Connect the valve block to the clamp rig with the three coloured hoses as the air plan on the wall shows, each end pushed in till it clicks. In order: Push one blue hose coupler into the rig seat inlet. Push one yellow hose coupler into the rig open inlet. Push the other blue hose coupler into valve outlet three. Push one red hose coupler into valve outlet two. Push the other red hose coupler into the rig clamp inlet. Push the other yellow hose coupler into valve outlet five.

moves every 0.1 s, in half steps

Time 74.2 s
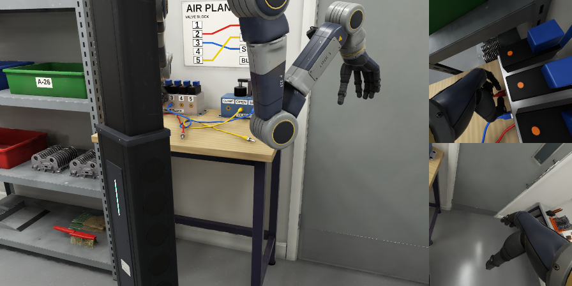C520 R594551481500600500574500567096t515488623i521606624m504606625r487607622l472604602e535561444 L432595655534593513594467491008t515469606i518437608m507455562r490457556l478458551e447540566

L493456472501520502500m500501506
L488462460502528503500t502503500m500500506r500502507l501502506
L487466454502534503500i500499501m500500506
L497476451502536503500m500500506r500500503l500500503
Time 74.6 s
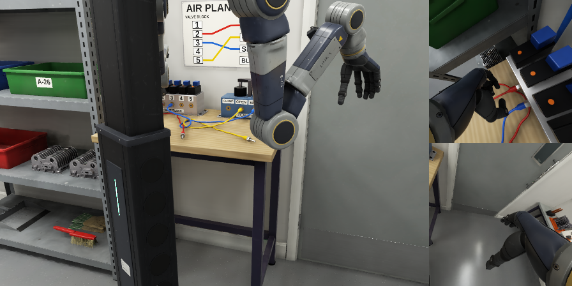C520 R594551481500600500574500567096t515488623i521606624m504606625r487607622l472604602e535561444 L431587647534594508591470471015t517474607i517432607m507456569r490459563l479461556e445547558

L504482451504536502500r500500502l500500502
L510488455504536502500r500500502l500500502
L515490459504536502500
L519492461504538502500r500500502
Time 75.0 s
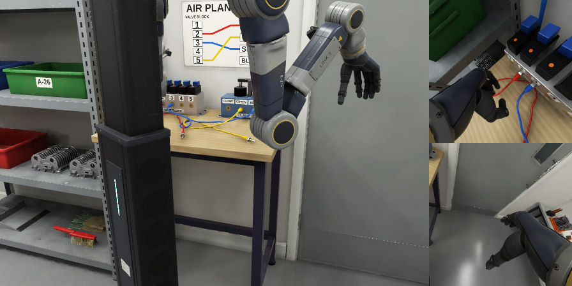C520 R594551481500600500574500567096t515488623i521606624m504606625r487607622l472604602e535561444 L433584637533595501580473446015t517474606i517432608m507456574r490459565l478461559e445554548

L519492461504538502500
L517494462505536501500
L517494462505536501500
L517494462505536501500
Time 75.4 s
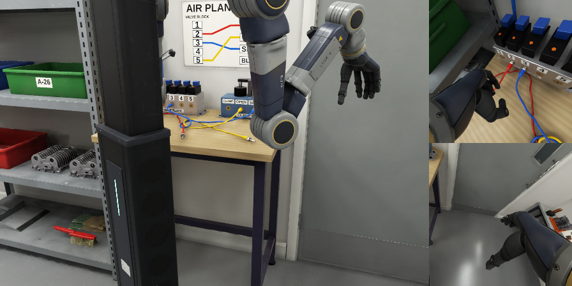C520 R594551481500600500574500567096t515488623i521606624m504606625r487607622l472604602e535561444 L437583629530595496562477425015t517474606i517432608m507456574r490459566l478460559e445558539

L517496462504536500500
L518496464504536500500m500500501
L518496464504536500500
L518496464504536500500
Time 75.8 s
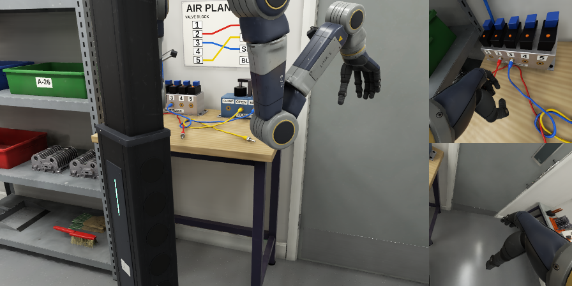C520 R594551481500600500574500567096t515488623i521606624m504606625r487607622l472604602e535561444 L441582621528596491539480410015t517474606i517432608m507456574r490459566l478460559e446560532

L518498464506536499500
L516498463505536497500
L516496463503536498500
L517496465503536498500
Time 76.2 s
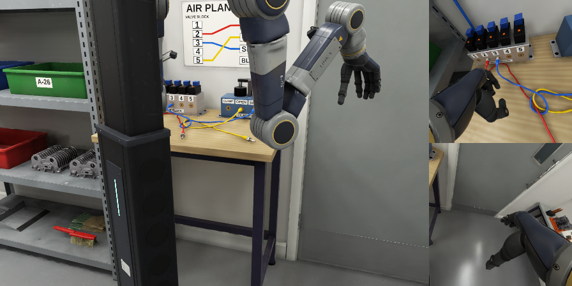C520 R594551481500600500574500567096t515488623i521606624m504606625r487607622l472604602e535561444 L445582613525596487512484402015t517474606i517432608m507456574r490459566l478460559e447561526

L519498466505536497500
L519496466505536497500
L518496464503536498500
L518498464502538496500
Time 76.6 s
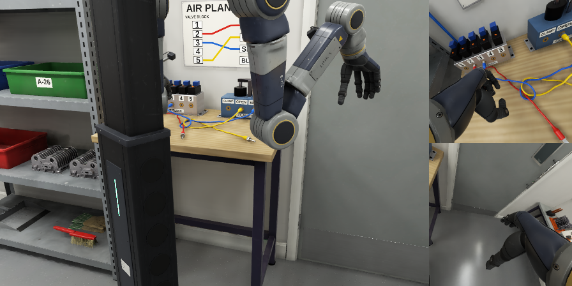C520 R594551481500600500574500567096t515488623i521606624m504606625r487607622l472604602e535561444 L449581606523596484484488402015t517474606i517432608m507456574r490459566l478460559e448562522

L521500465504538495500
L518502464504536495500
L517504462502536496500
L517508462502536496500
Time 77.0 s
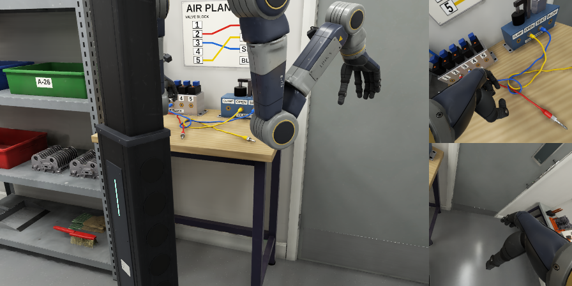C520 R594551481500600500574500567096t515488623i521606624m504606625r487607622l472604602e535561444 L453582598520596481456491411015t517474606i517432608m507456574r490459566l478460559e449562519

L519512461501536495500
L517514462501536495500
L516516463501536495500
L517520462501536495500
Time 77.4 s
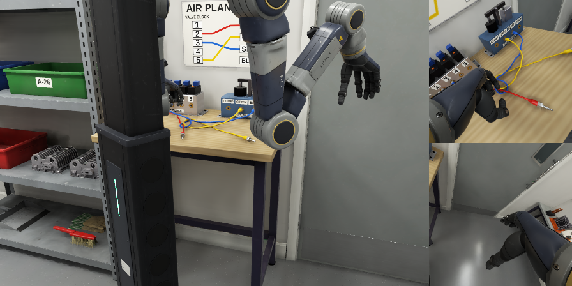C520 R594551481500600500574500567096t515488623i521606624m504606625r487607622l472604602e535561444 L457585590518596477433495426015t517474606i517432608m507456574r490459566l478460559e450562517

L518526464501536495500
L519532466501536495500
L520536467501536495500
L519536468500532496500
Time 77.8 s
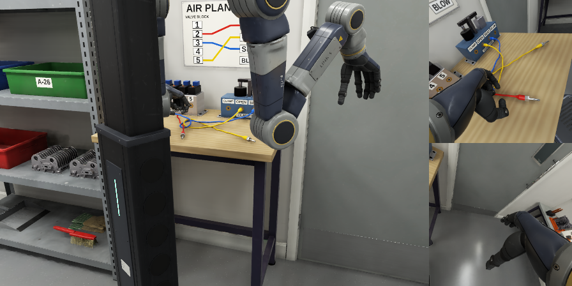C520 R594551481500600500574500567096t515488623i521606624m504606625r487607622l472604602e535561444 L462592582515595474415499448015t517474606i517432608m507456574r490459566l478460559e451563515

L514532473500526496500
L507518484501514497500
L501504495
hold
